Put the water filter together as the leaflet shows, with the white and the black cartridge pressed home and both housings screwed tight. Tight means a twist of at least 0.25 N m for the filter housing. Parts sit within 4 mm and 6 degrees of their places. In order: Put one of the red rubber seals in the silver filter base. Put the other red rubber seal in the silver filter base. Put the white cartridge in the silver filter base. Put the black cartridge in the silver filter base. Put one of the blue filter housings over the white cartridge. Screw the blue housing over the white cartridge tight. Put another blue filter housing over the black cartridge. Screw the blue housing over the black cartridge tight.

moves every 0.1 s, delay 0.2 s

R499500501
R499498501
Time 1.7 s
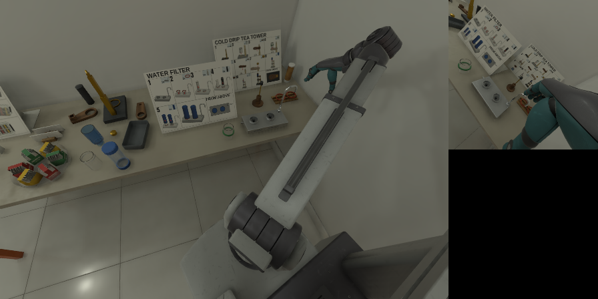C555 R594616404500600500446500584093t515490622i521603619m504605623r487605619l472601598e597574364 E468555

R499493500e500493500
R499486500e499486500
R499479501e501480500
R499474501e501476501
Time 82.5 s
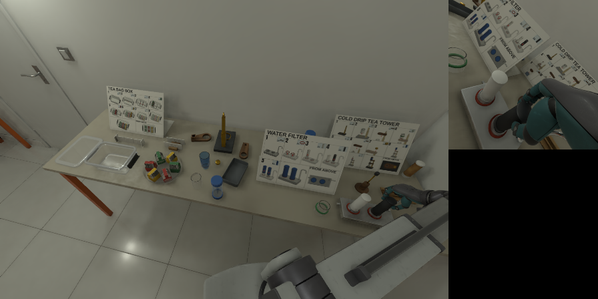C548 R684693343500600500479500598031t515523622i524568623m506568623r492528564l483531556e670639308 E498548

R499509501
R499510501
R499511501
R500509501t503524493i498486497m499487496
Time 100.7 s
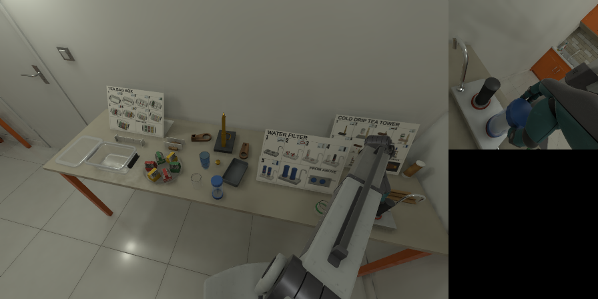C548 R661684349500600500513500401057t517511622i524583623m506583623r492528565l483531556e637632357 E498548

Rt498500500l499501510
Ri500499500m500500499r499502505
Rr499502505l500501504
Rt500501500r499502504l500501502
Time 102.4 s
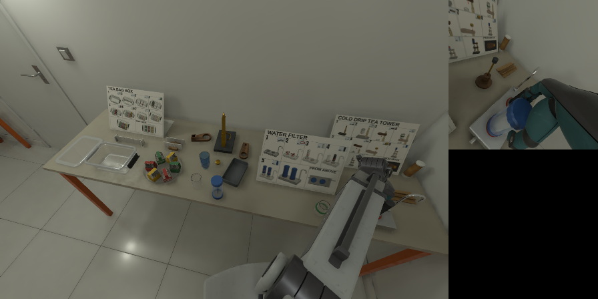C548 R661684349499600499600501503066t515507622i524588623m506588623r491532578l482532570e616632327 E498548

R501500501501449500500
R501499501502448500500
R500499501502446500500
R501499501501444500500
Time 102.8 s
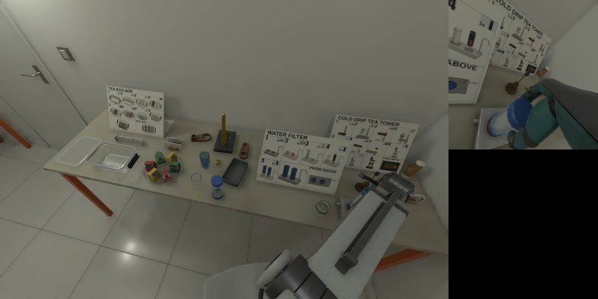C548 R661685349500600498570502571066t515507622i524588623m506588623r491532578l482532570e624632313 E498548

R501500501501443501500
R501500501501443501500
R500500501500443501500
R500500502500443501500
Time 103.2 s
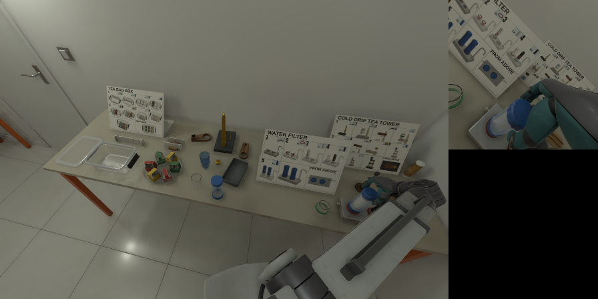C548 R661684349501600499498501600066t515507622i524588623m506588623r491532578l482532570e643632310 E498548

R500500502500443502500
R500500501499451502500
R500499501499471501500
R500499501
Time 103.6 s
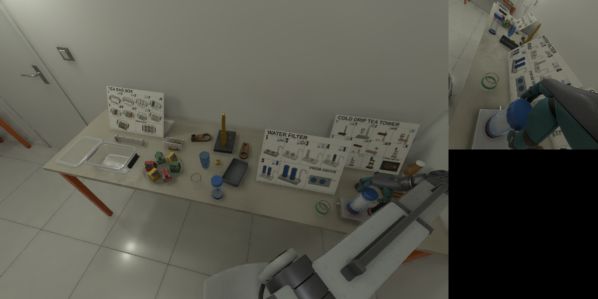C548 R661685349501600501425500566066t515507622i524588623m506588623r491532578l482532570e662632321 E498548

hold
Rt500502499i500497500m500497500
Rt500506499i500494500m500494500
R499500501500499500500t500509500i500491500m500491500
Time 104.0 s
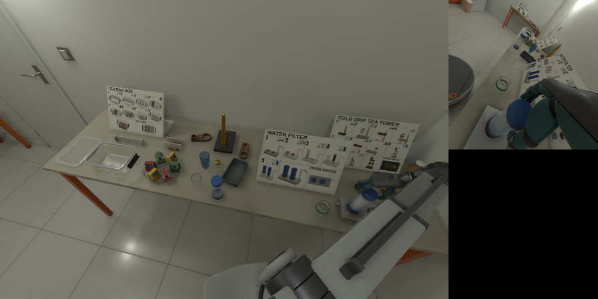C548 R661684349500600500411500545065t515508622i524587623m506588623r491532578l482532570e666632327 E498548

Rt500509500i500495500m500495500
Rt500498500i500501500m500495500
R500500501t500501500i500498500m500499500
Rt500507499i500494500m500496499r500499496l501500497
Rt501514498i499491500m500493499l502499496
R500500501500507500500i499492500r500499496
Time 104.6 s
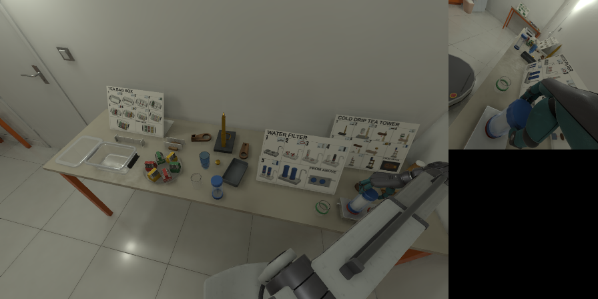C548 R661684349500600500410500544055t515512622i524582623m506581623r491532578l482532570e666632327 E498548

R499500501500528500500t501515498i499490500m500491499r500499496l501499496
R499501501500547500500r500499496l501499496
R499501501500555500500r500499496l501499496
R500501501500556500500i499491499r500499496l501500496
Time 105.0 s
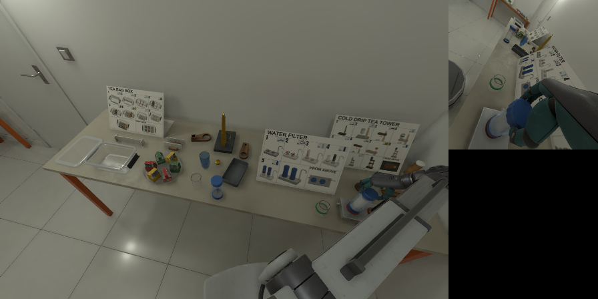C548 R661684349500600500425500566052t515513622i524580623m506580623r492530573l483531565e664632323 E498548

R500501500500556500500r500499496l501500497
R499501500500557499500r500499496l501500497
R499501500500557499500r500499496l500500498
R499501500500556499500
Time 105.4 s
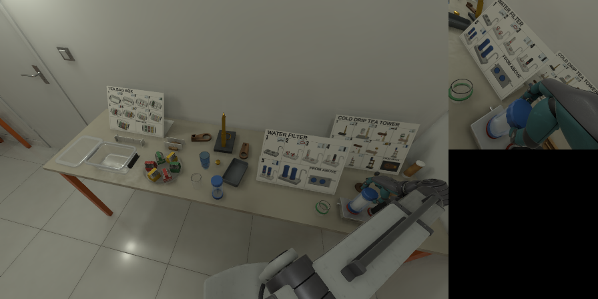C548 R661685349499600499497501600052t515513622i524580623m506580623r492529569l484530560e647632311 E498548

R499501500500553499500r500500496l500501499
R499501500500552499500
R499501501499551499500
R499501501499551499500
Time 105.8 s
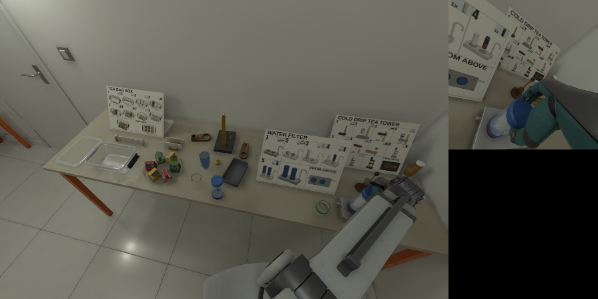C548 R661685349499600500570501571052t515514622i524581623m506581623r492528565l483531557e627632311 E498548

R499501501499553499500
R499501501499555499500
R499501501498557499500
R500501501498557500500
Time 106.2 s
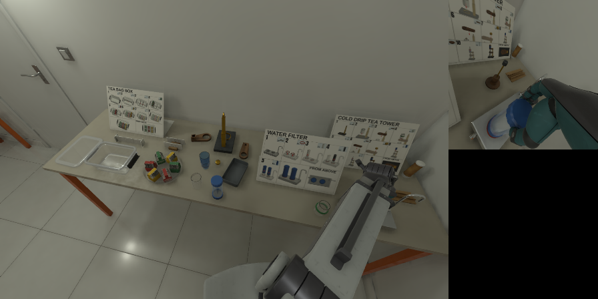C548 R661685349499600501600501503052t515514622i525581623m506580623r492528565l483531557e617632324 E498548

R500501501499557500500
R499501502499556500500
R499501501498557501500
R500501501499555501500t502512498i498492500m500493499
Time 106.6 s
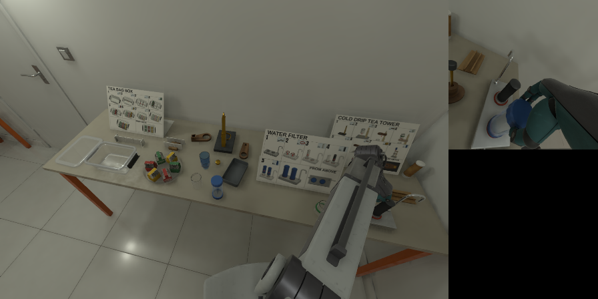C548 R661685348501600502570501428052t515514622i524580623m506580623r492528565l483531557e621632344 E498548

R500501501499538501500t501505499i499497500m500497499r500500499
R500500501499516501500t500499500i500501500m500501500r500500501
R499500501499504501500r499500500
Rt500499500i500501500m500501500r500500499
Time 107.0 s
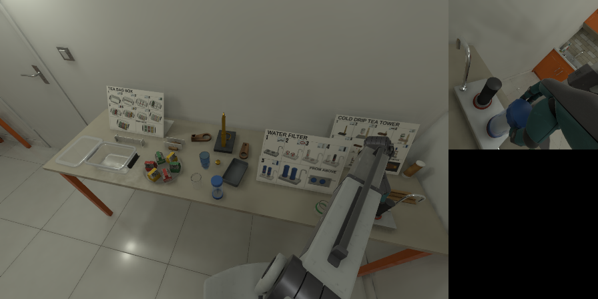C548 R661685348501600501513501401053t515513622i524581623m506581623r492528565l483531557e636633357 E498548

Rt500499500m500501500r500500499
Rt500498500i500502500m500502500
Rt500494500i500507500m500506500r500500502l500500502
Rt500495500i500505500r499501505l500500506
R500500501t500498500i499503500r499501505l500499507
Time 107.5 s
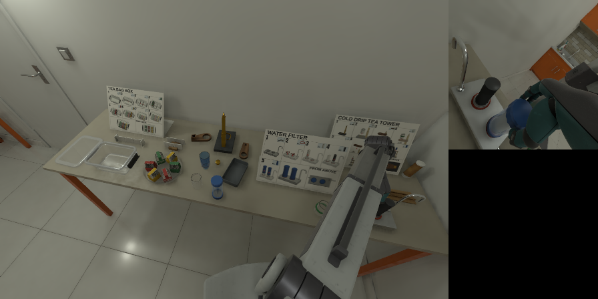C548 R661685348500600500512500401058t515510622i524584623m506583623r492528565l483531557e637633357 E498548

Ri499500500m500501500l500501508
Rr500501503l500501505
Rr500501503
Rr500501503l500501502
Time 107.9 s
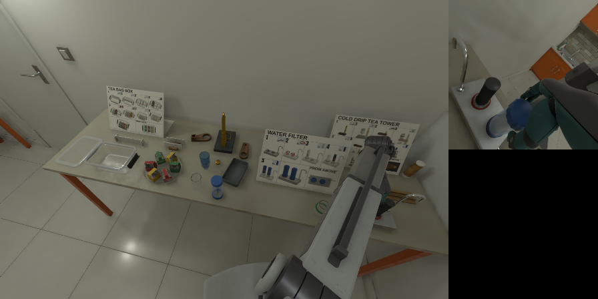C548 R661685349500600500512500401066t515507622i524588623m506588623r491530572l482531564e637633357 E498548

Rr500501503l500501502
R500500501500498500500r500501503l500501502
R500500501500482500500l500501504
R499500501500460500500
R498500500500447500500l500500502
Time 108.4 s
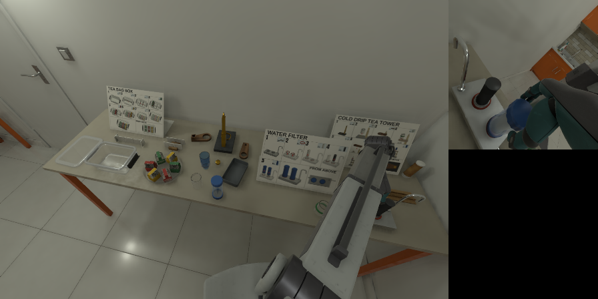C548 R661685349500600500516500401066t515507622i524588623m506588623r492531577l482532568e637633357 E498548

R498500500500443499500
R499500501500443499500
R499500501500443499500
R499500500501444499500
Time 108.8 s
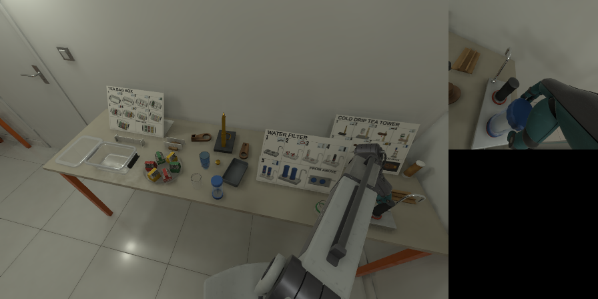C548 R661685349499600500580501440066t515507622i524588623m506588623r492532578l482532570e623633346 E498548

R499499500501444500500
R500499500501445499500
R500499501501447499500
R500499501501449500500
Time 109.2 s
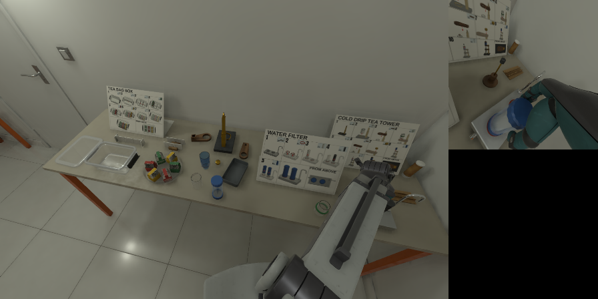C548 R661685349499600499599502517066t515507622i524588623m506588623r492532578l482532570e616632326 E498548

R501499501502449500500
R501500500502448500500
R501500500501445500500
R501499501501444501500
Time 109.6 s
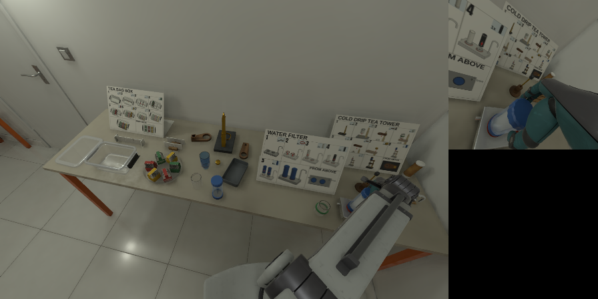C548 R661685349500600499560501580066t515507622i524588623m506588623r492532578l482532570e625632312 E498548

R501499502501443501500
R500500502501443501500
R500500501501443501500
R500500501500443501500
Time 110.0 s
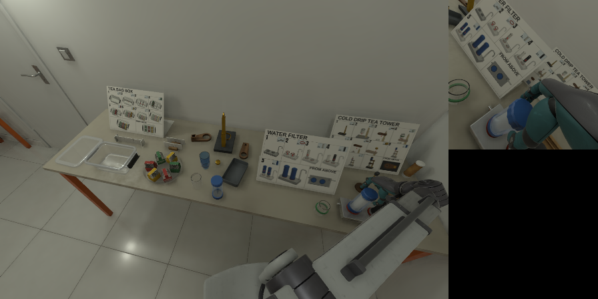C548 R661685349501600499483501599066t515507622i524588623m506588623r492532578l482532570e644632310 E498548

R500500501499443501500
R500499502499454502500
R500499502499476502500
hold
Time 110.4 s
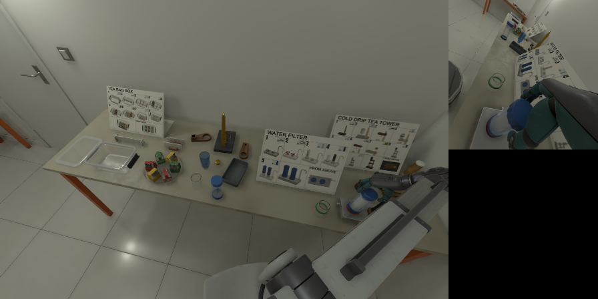C548 R661685349501600500417501555066t515507622i524588623m506588623r492532578l482532570e662633322 E498548

R500500501500499500500
R500500501t500503500i500497500m500497500
Rt500507500i500494500m500493500
Rt500510500i500491500m500491500
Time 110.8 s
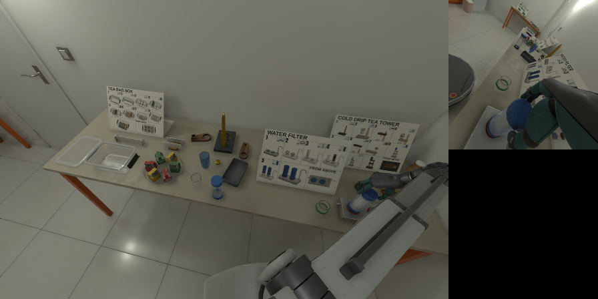C548 R661685349500600501410500544066t515507622i524588623m506588623r492532578l482532570e666633327 E498548

Rt500509500i500496500m500495500
Rt500497500i500501500m500499500
Rt500502499i500499500m500497499r500499499
Rt501508499i500495500m500494499r500499496l501499497
Rt501514498i499492500m500491498l502499496
R499500501500510500500r500499496
